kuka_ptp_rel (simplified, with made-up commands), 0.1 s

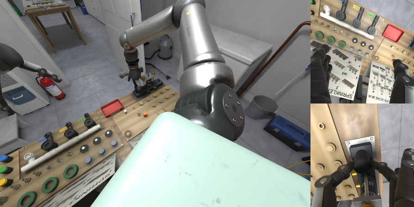R joints -53 124 28 93 -59 18 146, 512 -481 82, 0 0 -100, 90 -43 0, 29, tips 0 -25 144, 23 87 141, 0 22 145, -23 79 145. L joints 133 -14 -121 57 -83 57 -118, 556 -68 363, 0 0 -100, 0 -100 0, 126, tips 0 76 145, 23 -74 147, 0 -74 147, -23 -74 147. Torso joints 730. Camera 96 -67 622, 33 -52 -79, -84 -54 0

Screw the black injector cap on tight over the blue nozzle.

R: GRIP(14.6)
